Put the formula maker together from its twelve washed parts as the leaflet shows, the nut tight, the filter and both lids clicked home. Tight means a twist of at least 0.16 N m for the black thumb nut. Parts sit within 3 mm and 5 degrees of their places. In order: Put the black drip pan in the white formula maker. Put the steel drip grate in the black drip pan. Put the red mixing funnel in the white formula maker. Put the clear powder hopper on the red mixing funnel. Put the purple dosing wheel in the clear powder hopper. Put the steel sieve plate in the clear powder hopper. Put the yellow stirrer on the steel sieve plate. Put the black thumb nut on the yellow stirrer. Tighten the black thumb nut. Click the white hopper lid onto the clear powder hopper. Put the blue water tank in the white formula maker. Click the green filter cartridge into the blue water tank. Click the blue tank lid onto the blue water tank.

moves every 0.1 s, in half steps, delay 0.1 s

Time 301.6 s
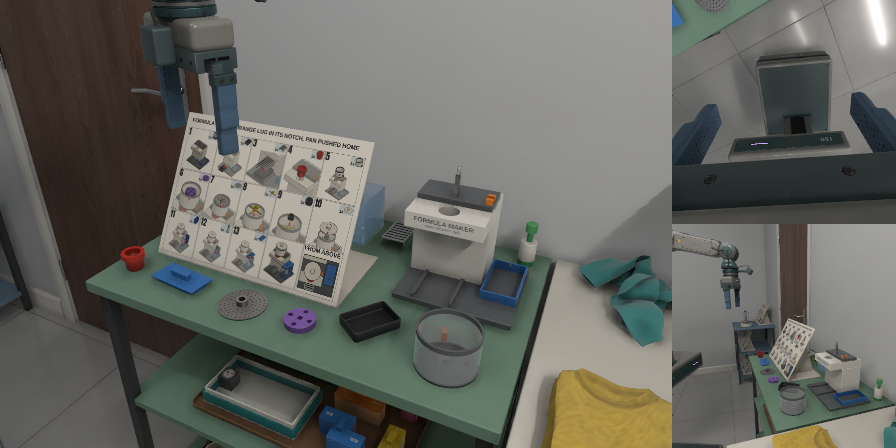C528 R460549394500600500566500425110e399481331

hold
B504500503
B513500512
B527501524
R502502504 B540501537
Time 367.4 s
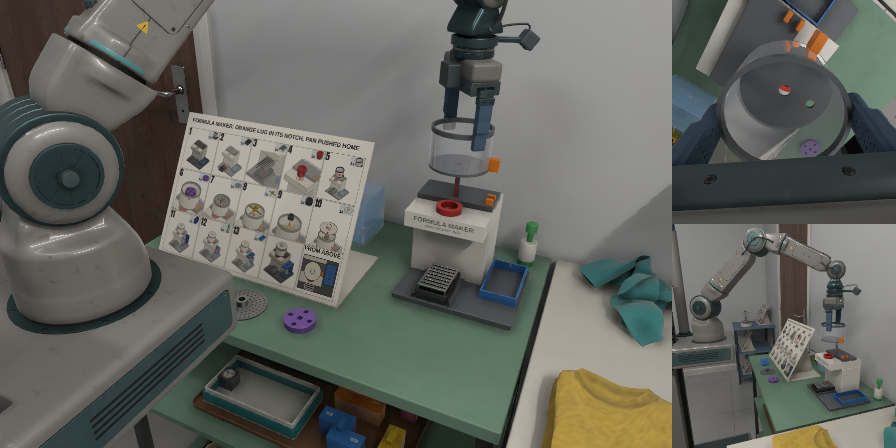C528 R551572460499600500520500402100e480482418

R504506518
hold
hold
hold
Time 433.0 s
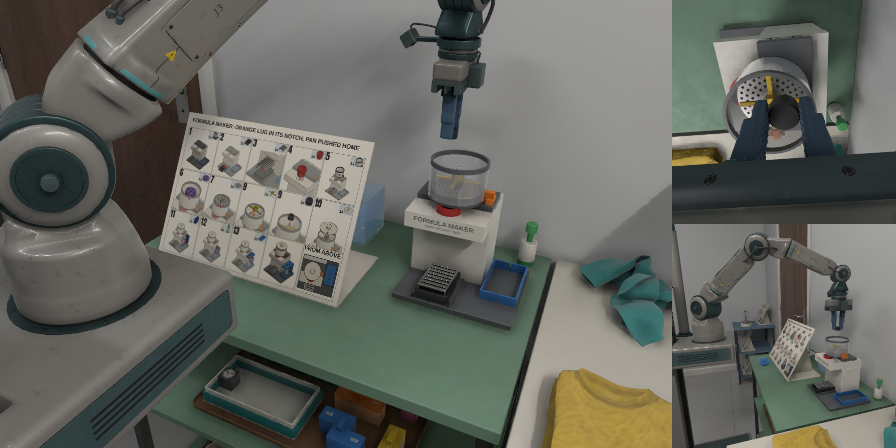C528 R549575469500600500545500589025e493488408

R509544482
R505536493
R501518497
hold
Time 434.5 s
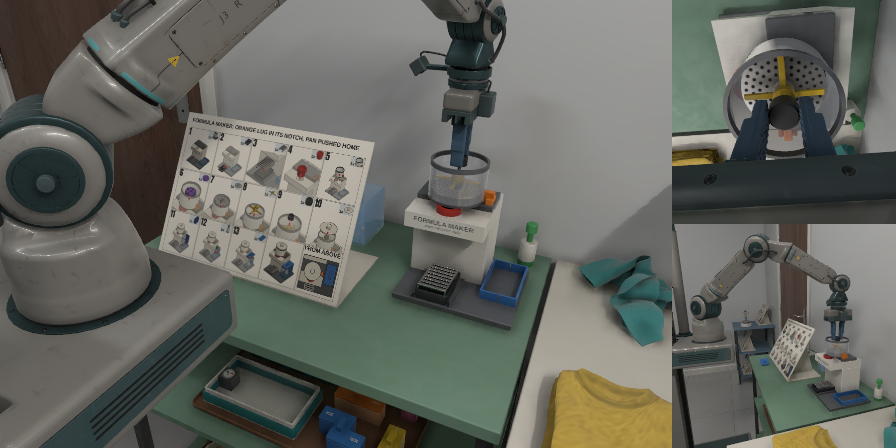C528 R552584464500600500545500589025e496490406

R500506500
R500504500
hold
R500502500
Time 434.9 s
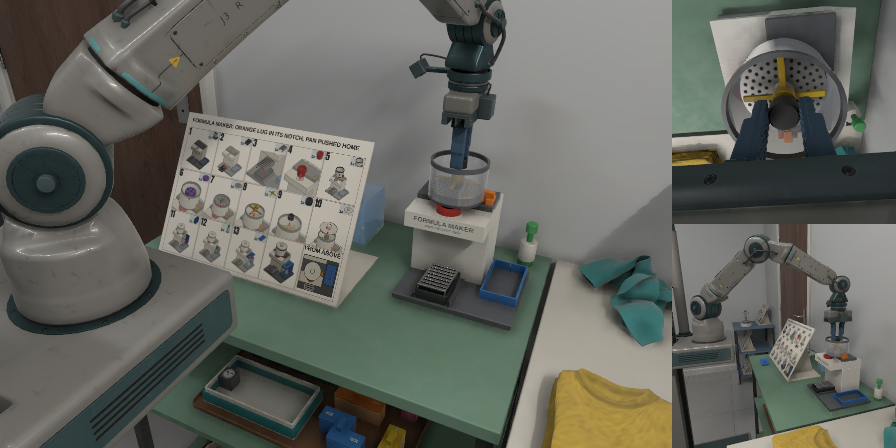C528 R552585464500600500545500589025e496491406

R500504500
hold
hold
R500502500
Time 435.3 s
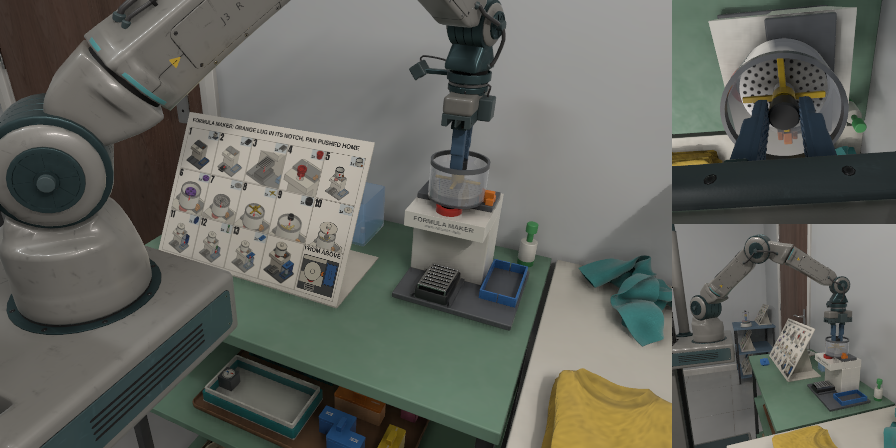C528 R552586464500600500545500589025e496491406

hold
hold
R500502500
hold
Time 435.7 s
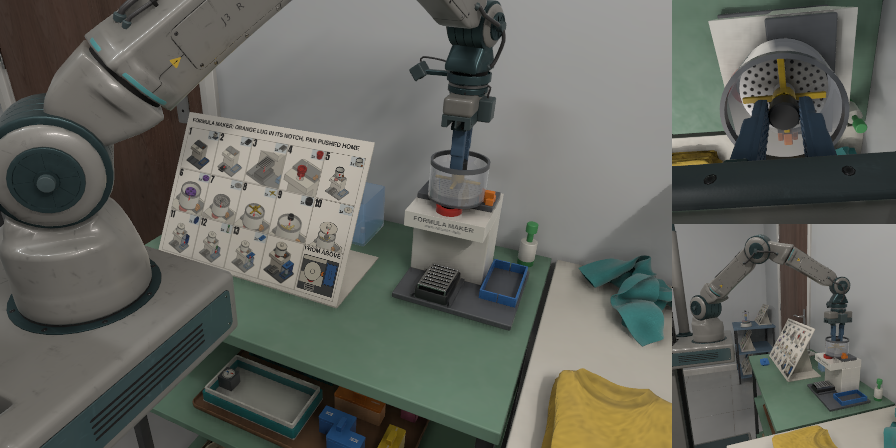C528 R552586464500600500545500589025e496491406

R498502501
R498502501
R498502501
hold
R500500500
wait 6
R498500501500510500500
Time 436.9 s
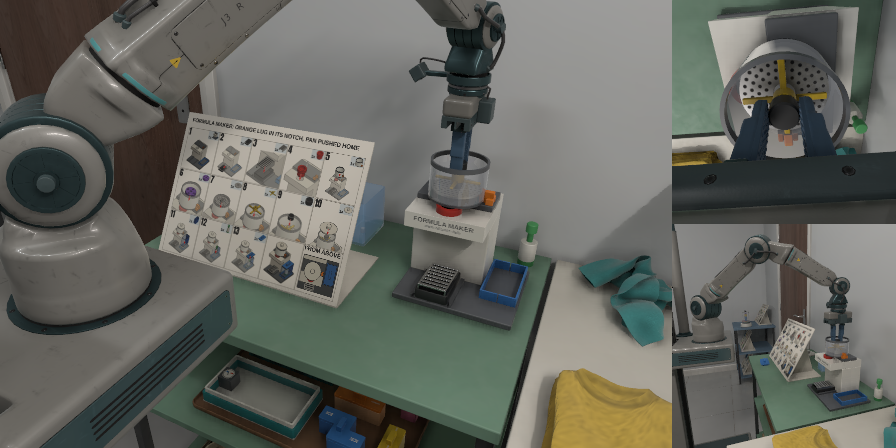C528 R552587464500600500545500589025e496491406

R498502501500526500500
R498502501498548501500
R498504501499568503500
R498504501500584500500
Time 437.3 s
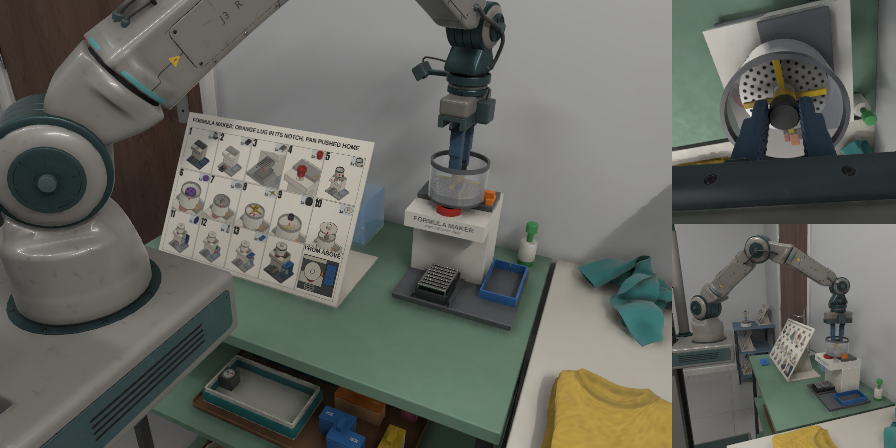C528 R552587464500600500565500576025e495490409

R498502501500594500500
R498502501498598501500
R498502501498598501500
R497502499500598500500
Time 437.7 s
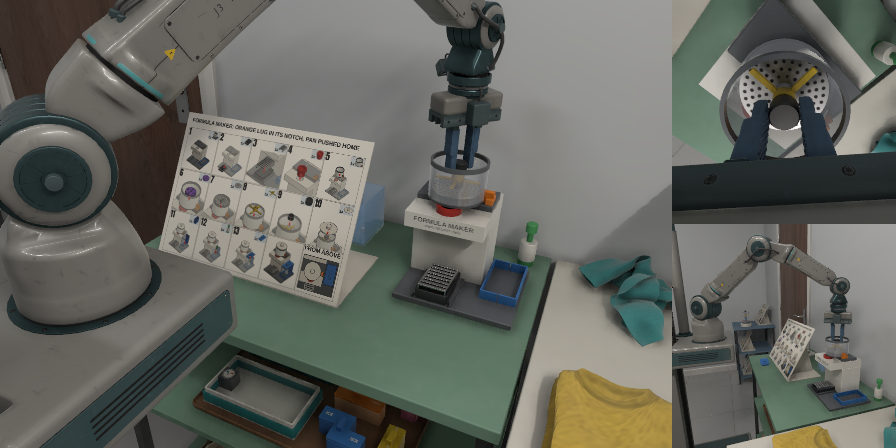C528 R552587464500600500598500521025e491489413

R497502499500598500500
R497502499501600502500
R497502499499600503500
R497504499498598501500
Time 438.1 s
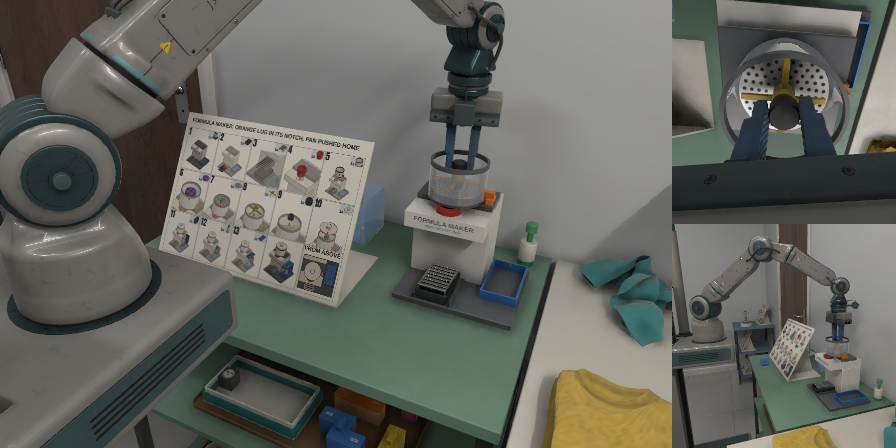C528 R552587464500600501588500453025e488489418

R496502500498598501500
R496502500501600502500
R496504500501600502500
R496504500500598500500
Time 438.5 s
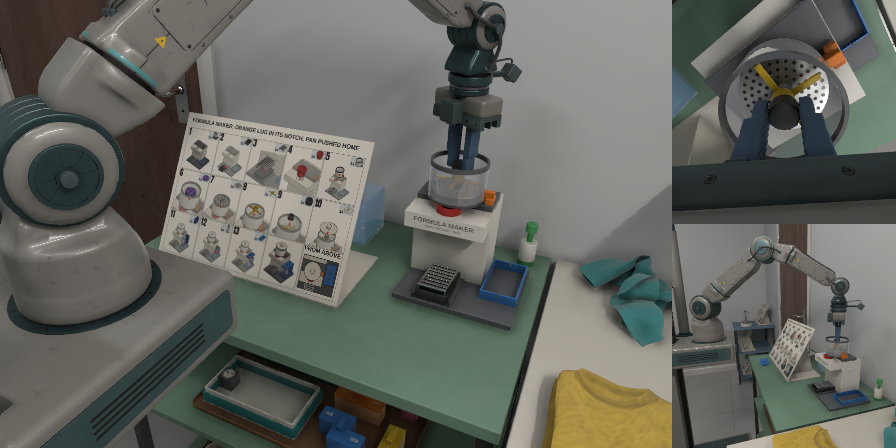C528 R552587464500600500546500411025e486489421

R496502500498598501500
R496502502501598502500
R496504502501598502500
R496502502500598500500
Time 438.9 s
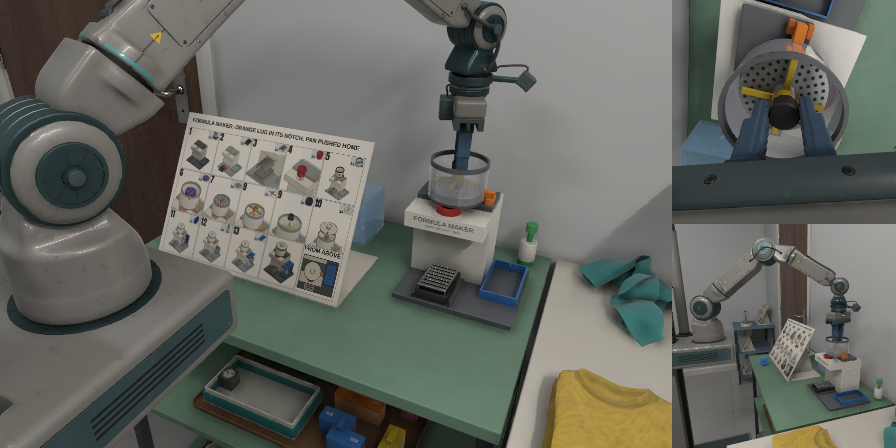C528 R553587464500600500478500402025e483490426

R496502502500600500500
R496502502500600500500
R496502502500598500500
R496502502500598500500
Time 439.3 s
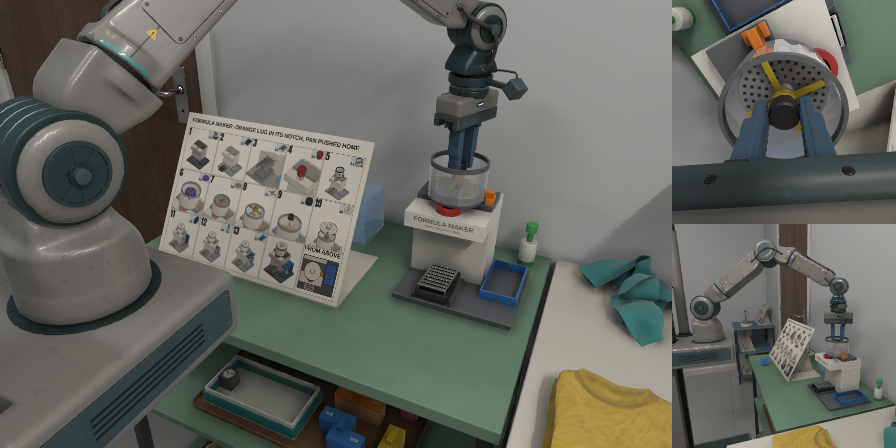C528 R552587464500600500420500439025e479491431

R497504504500594500500
R497502504500586500500
R497502504500570500500
R497502504500552500500
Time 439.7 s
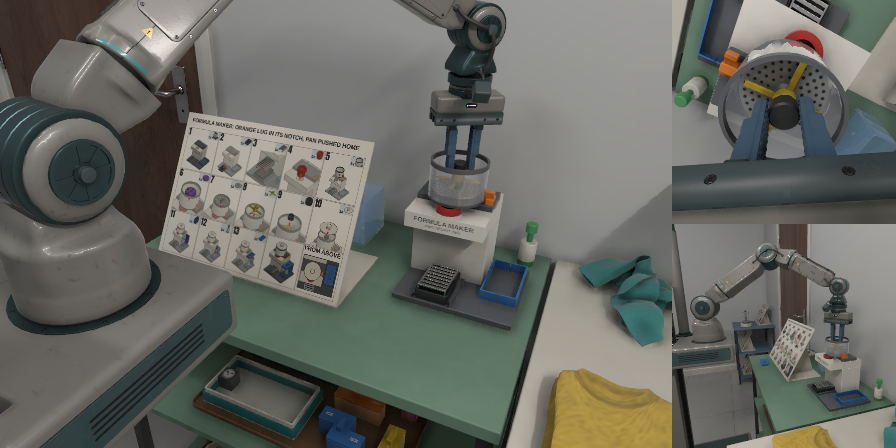C528 R552587464500600500400500500025e477493435

R497502504500530500500
hold
hold
R497502504501500502506
